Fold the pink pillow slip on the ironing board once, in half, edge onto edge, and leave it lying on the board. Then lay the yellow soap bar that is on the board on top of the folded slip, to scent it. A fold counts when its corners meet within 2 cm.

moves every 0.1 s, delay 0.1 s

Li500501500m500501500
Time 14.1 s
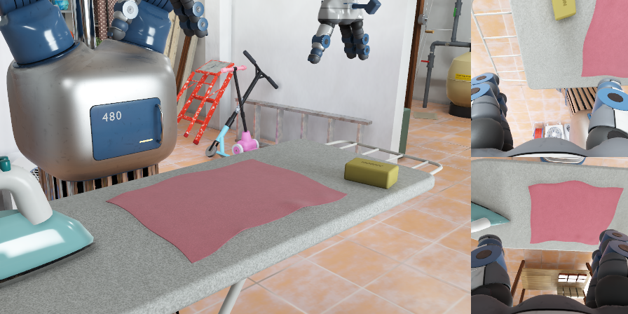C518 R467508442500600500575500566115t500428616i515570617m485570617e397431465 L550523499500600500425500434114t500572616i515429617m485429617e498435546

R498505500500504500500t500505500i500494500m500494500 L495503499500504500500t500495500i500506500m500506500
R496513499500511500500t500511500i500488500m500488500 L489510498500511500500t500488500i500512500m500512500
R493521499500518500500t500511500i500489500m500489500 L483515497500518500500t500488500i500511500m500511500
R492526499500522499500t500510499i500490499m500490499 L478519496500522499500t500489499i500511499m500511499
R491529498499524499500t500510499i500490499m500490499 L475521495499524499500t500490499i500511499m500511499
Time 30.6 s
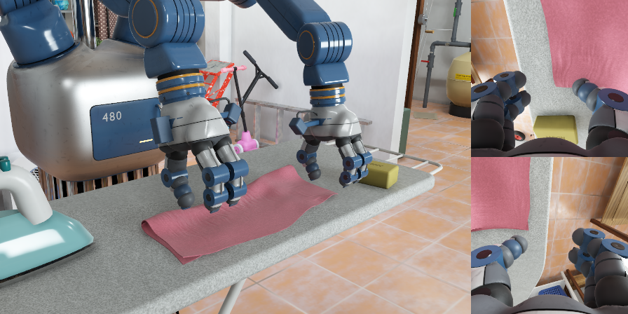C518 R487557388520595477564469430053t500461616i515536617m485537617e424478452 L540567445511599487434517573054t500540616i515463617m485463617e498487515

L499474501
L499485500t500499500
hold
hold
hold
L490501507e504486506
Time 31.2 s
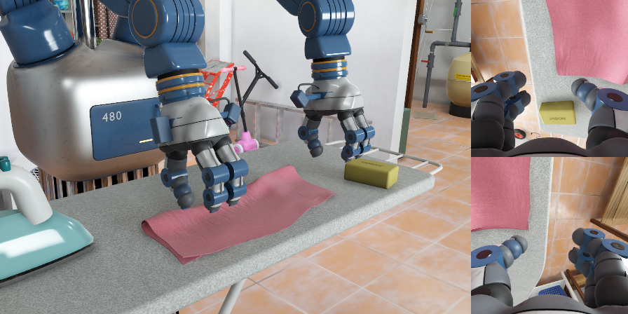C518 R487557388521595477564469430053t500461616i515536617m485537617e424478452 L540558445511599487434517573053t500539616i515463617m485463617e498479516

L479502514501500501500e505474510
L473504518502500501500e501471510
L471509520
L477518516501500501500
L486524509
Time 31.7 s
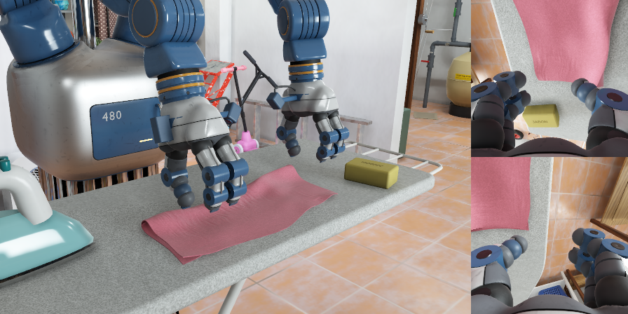C518 R487556389521595477564469430053t500461616i515536617m485537617e424478452 L529560453510599489433515573053t500539616i515463617m485463617e499467520

L494525504
L498521501
L500516501
L500511501
hold
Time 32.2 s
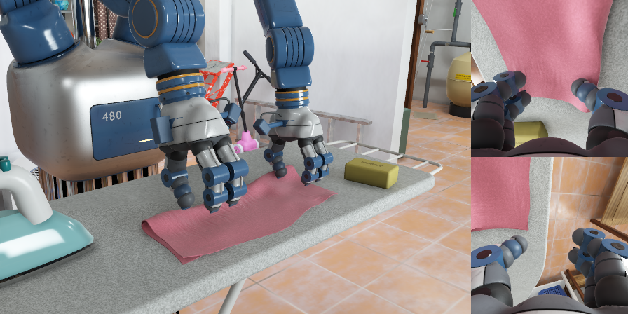C518 R487557388521595477564469430053t500461616i515536617m485537617e424478452 L526572455509599489433514573053t500539616i515463617m485463617e499472519

L500501501
L498499502
L496499504
L496499506
L496500506
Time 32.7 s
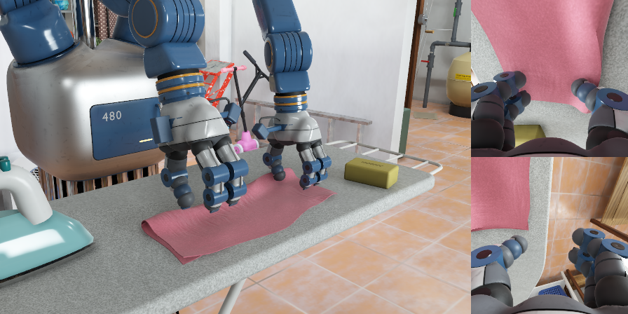C518 R487556388521595477564469430053t500461616i515536617m485537617e424478452 L525574456509599490433514573053t500539616i515463617m485463617e499472519

L495500506
L495499505
hold
L499499501
L500494500
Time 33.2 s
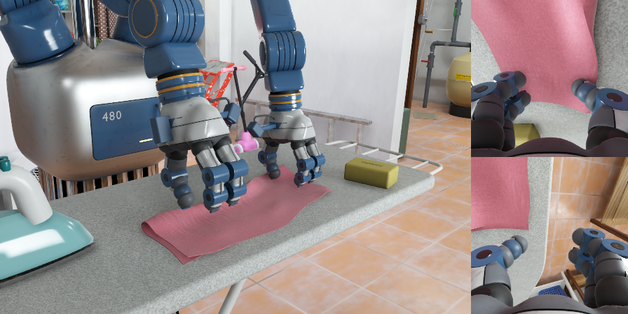C518 R487556389521595477564469430053t500461616i515536617m485537617e424478452 L523574459509599489433514573053t500539616i515463617m485463617e499469519

L500487500
L499478500
L501470500
L507471497
L513476494
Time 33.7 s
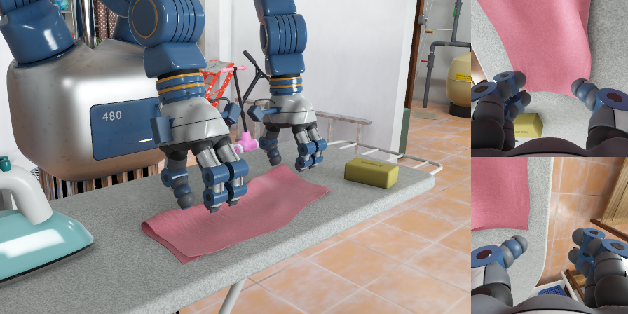C518 R487556388521595477564469430053t500461616i515536617m485537617e424478452 L523565458510599489433514573053t500539616i515463617m485463617e498463521

L515483494
L513489494
L507494496
hold
hold
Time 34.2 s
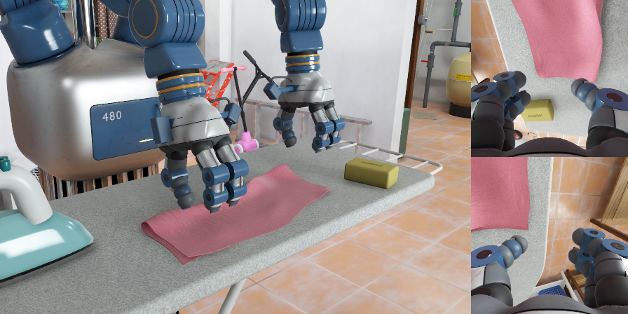C518 R487557389521595477564469430053t500461616i515536617m485537617e424478452 L530556455509599490433514573053t500539616i515463617m485463617e499463523

L500500501
hold
hold
L487502492
L475507484
L470516482
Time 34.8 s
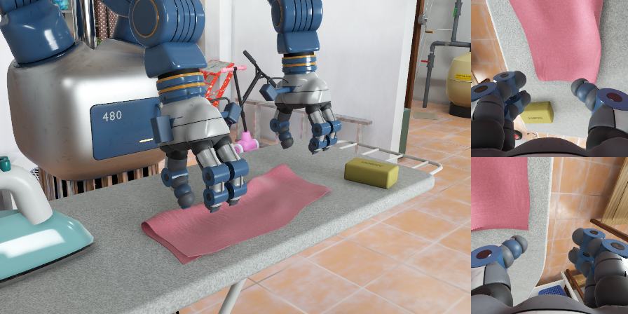C518 R487556389520595477564469430053t500461616i515536617m485537617e424478452 L526557453509599489433514573053t500539616i515463617m485463617e498463521

L473524484
L484528491
L495528497
L500523501
L500515501
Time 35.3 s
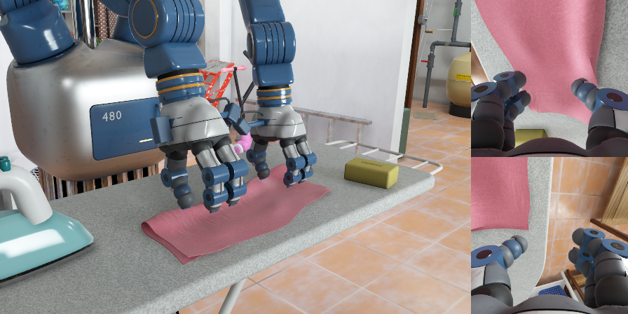C518 R487557389521595477564469430053t500461616i515536617m485537617e424478452 L517571447509599490433514573053t500539616i515463617m485463617e493471514

L499507501
hold
L497499502
L495499504
L494499505
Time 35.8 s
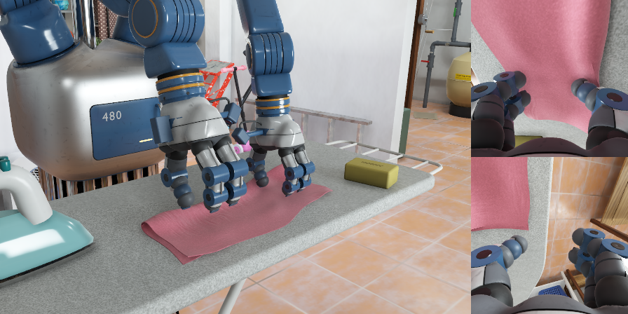C518 R487556388521595477564469430053t500461616i515536617m485537617e424478452 L516574448509599490433514573053t500539616i515463617m485463617e493474513

L494499505
Le502498502
L499499501
L500494500
L499487500
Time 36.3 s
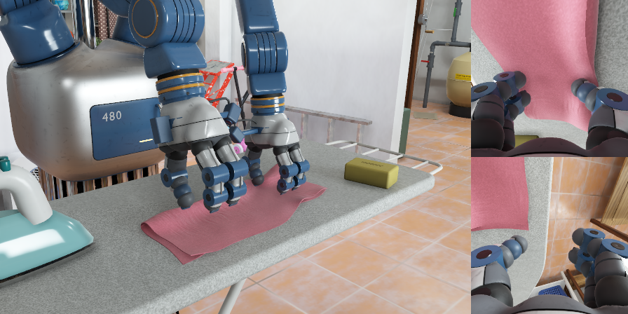C518 R487557389520595477564469430053t500461616i515536617m485537617e424478452 L515573450509599490433514573053t500539616i515463617m485463617e493472514

L499478501
L502471502
L512471505
L521475508
L525483510
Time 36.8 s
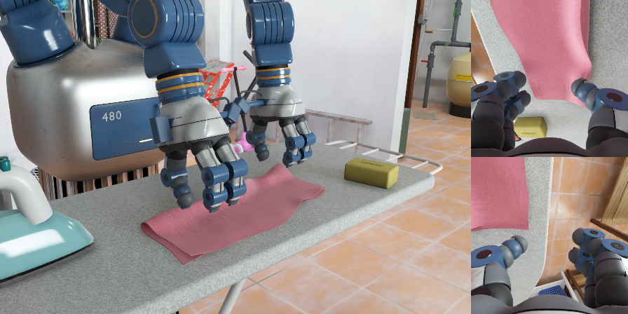C518 R487556388521595477564469430053t500461616i515536617m485537617e424478452 L518560451509599489433514573053t500539616i515463617m485463617e494463517

L525490510
L522495509
L517497507
L509499504
L503499501
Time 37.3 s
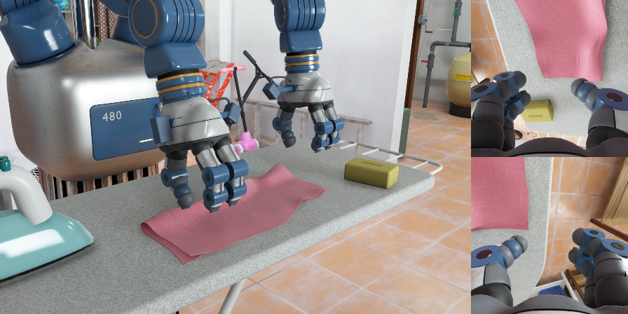C518 R487557389520595477564469430053t500461616i515536617m485537617e424478452 L530556455509599489433514573053t500539616i515463617m485463617e499463522

hold
hold
R505512505 L499500501
R509526508
R506531506
R502529502
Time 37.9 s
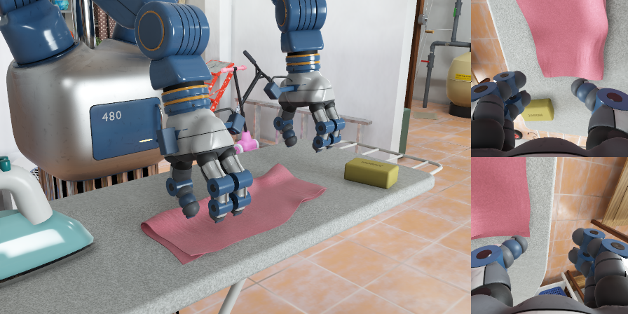C518 R489562390521595477564469430053t500461616i515536617m485537617e426482453 L530556455509599489433514573053t500539616i515463617m485463617e499463523

R499523500
R499515500
R499507500
hold
R499500500
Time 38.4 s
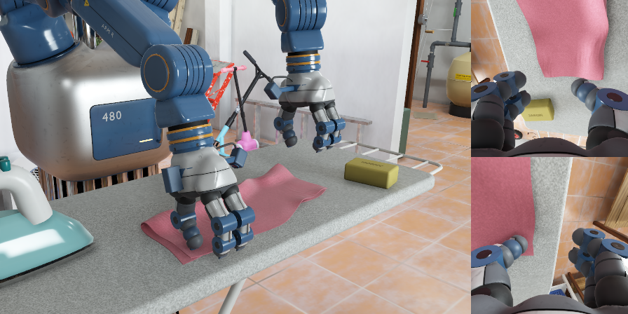C518 R489573391521595477564469430053t500461616i515536617m485537617e427491453 L530556455509599489433514573053t500539616i515463617m485463617e499463523

R498500498
R497500498499500499500t500501500
R497500498
hold
R500499500
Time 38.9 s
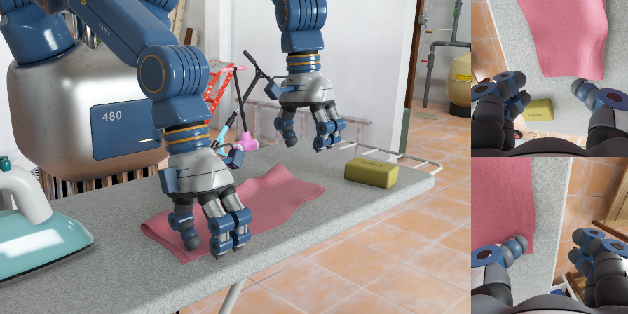C518 R488573390521595476564468430052t500462616i515536617m485537617e426490453 L530556455509599489433514573053t500539616i515463617m485463617e499463523

R500494500
R500487500
R500475501t500499500
R500466501e493474497
R499468500
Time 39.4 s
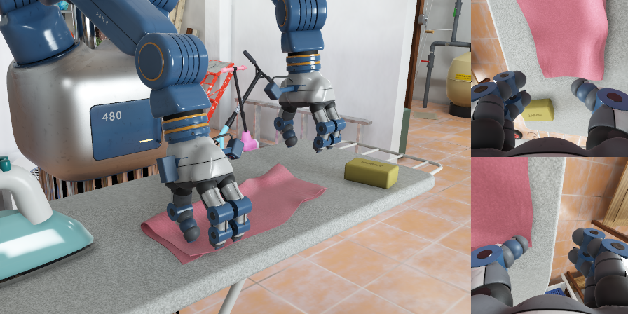C518 R488567390521595476564468430052t500462616i515536617m485537617e426485452 L530556455509599490433514573053t500539616i515463617m485463617e499463523

R499475500
R500485501
hold
hold
R500500500
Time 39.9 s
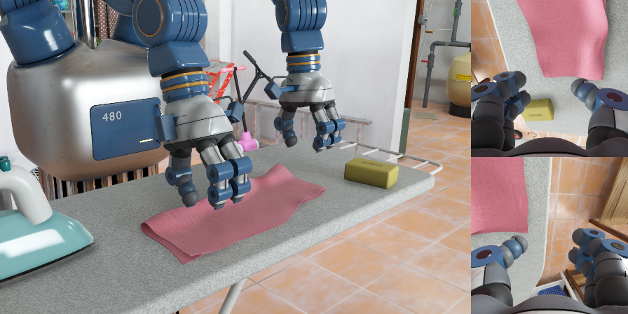C518 R488556390521595476564468430053t500461616i515536617m485537617e423477452 L530556455509599489433514573053t500539616i515463617m485463617e499463523

hold
hold
R491493502501500501500 L505499502499493500500t500503500i500497500m500497500
R482487505502500502500 L510499504498485501500t500508500i500492500m500491500
R476482506502500502500 L513499506497480501500t500512500i500488500m500487500
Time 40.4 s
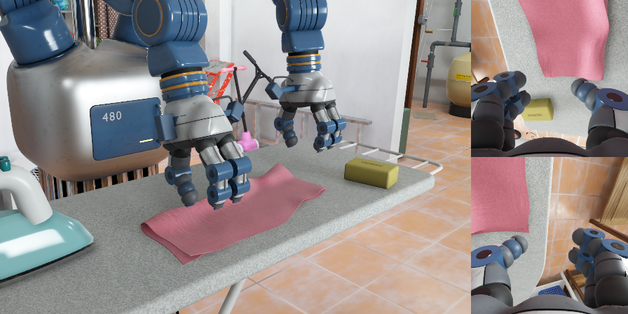C518 R487555390521595477564469430053t500461616i515536617m485537617e422476452 L531556456510599489430514570053t500539616i515463617m485463617e499463523

R472480507503500503500 L515500507497477501500
R470479507504500503500 L516500507497475501500m500493500
R470480508504500503500 L517500507496474501500
R470482508504500504500 L517499507496474501500
R470483508504500504500 L517499508496475501500
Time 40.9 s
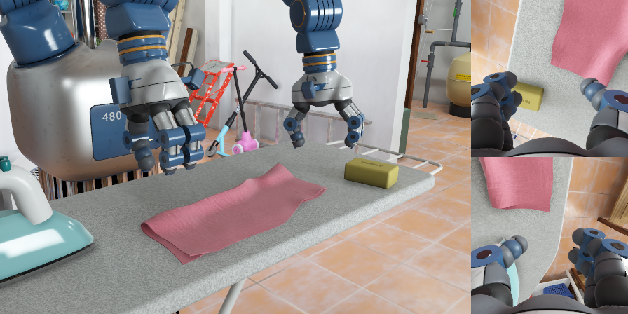C518 R472545394516597482566476429053t500461616i515536617m485537617e412459451 L539556459512599488407516532076t500550616i515451617m485451617e500463523

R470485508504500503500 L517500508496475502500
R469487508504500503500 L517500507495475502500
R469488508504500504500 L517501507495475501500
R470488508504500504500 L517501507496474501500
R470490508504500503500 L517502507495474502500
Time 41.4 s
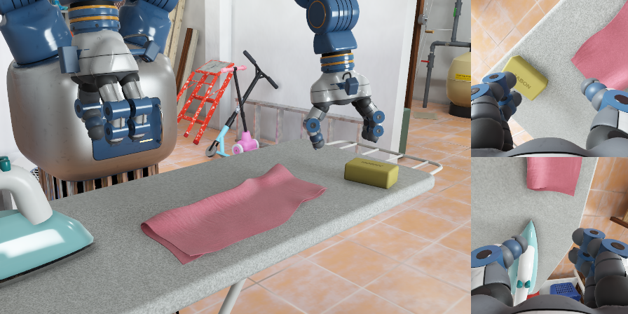C518 R455537398510599489567485427053t500461616i515536617m485537617e401448452 L549557463515598487402513483077t500551616i515451617m485451617e501464524

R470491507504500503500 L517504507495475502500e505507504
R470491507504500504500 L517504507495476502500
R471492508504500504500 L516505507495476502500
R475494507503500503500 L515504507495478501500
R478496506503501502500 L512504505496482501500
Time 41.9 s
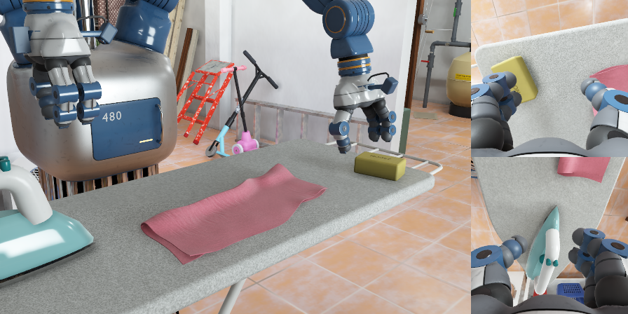C518 R439532402503600496568495427053t500461616i515536617m485537617e391440455 L559559466518597486422505438077t500551616i515451617m485451617e504468525

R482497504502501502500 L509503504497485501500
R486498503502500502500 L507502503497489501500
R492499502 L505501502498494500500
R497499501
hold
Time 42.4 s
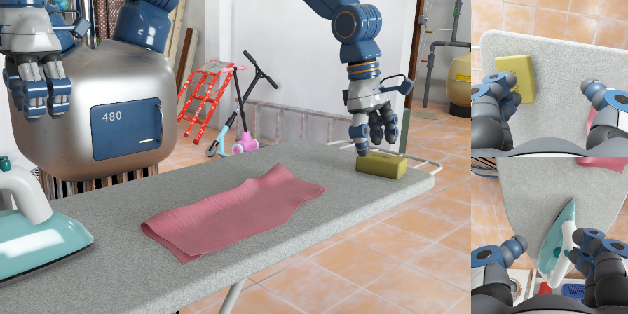C518 R430531404500600500567500426053t500461616i515536617m485537617e387438456 L564561468520597485440500420077t500551616i515451617m485451617e505471525

hold
hold
hold
L505499509500499500500
L511500517
L516502523500498500500
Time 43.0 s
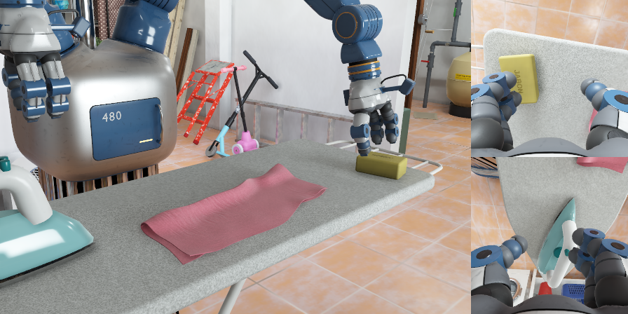C518 R430531404500600500567500426053t500461616i515536617m485537617e387438456 L565561471520597485440500420077t500551616i515451617m485451617e505471526

L517505525500497500500
L513513520
L507521511
L503523504
L501521501
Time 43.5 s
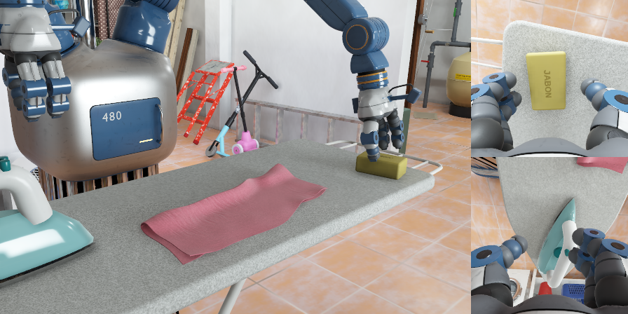C518 R430531404500600500567500426053t500461616i515536617m485537617e387438456 L572568480520597486443500418077t500551616i515451617m485451617e510474530

L499517500
L499512500
L500506500
hold
hold
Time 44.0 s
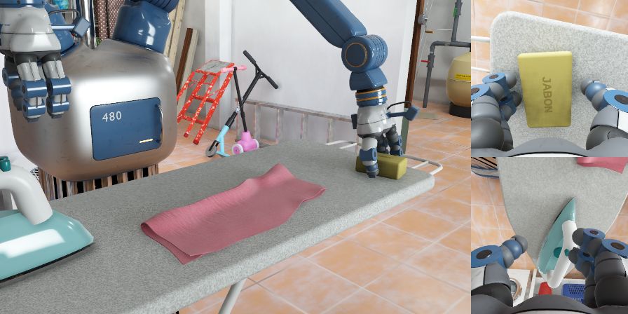C518 R430531404500600500567500426053t500461616i515536617m485537617e387438456 L572575480521597486443500418077t500551616i515451617m485451617e511481530

Lt500497500i500503500m500503500
Lt500491500i500509500m500508500
Lt500488500i500512500m500512500
R500500501 Lt500488500i500512500m500512500
Lt500488500i500512500m500512500
Lt500499500i500501500m500501500
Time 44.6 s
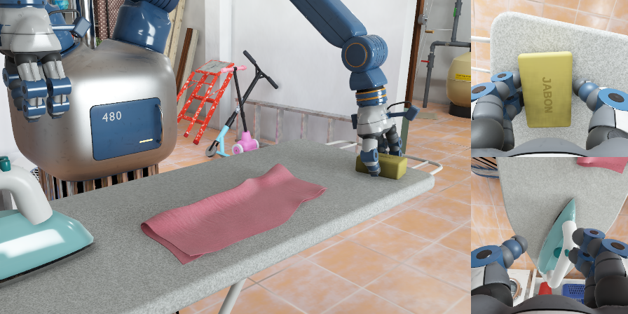C518 R430531405500600500567500426053t500461616i515536617m485537617e387438456 L572575480521597486443500418055t500539616i515461617m485461618e511481530

Lt500495498i500504499m500504499
Lt500488496i500509497m500509497
Lt500483494i500514496m500514496
Lm500513496
Lt500482493i500516495m500516495
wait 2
Li500516495
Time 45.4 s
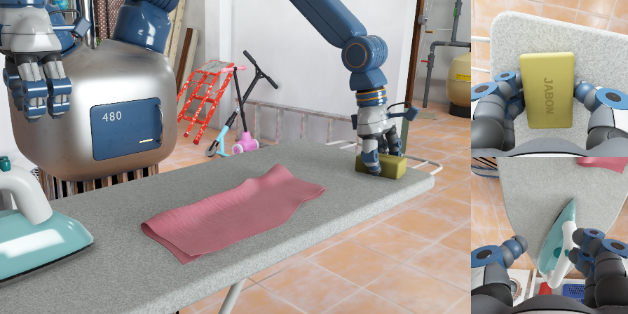C518 R430531405500600500567500426053t500461616i515536617m485537617e387438456 L572575480521597486443500418049t500535615i515464617m485464617e511481530

hold
L499497501
hold
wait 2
L496485498500502501500
L491472494501505501500
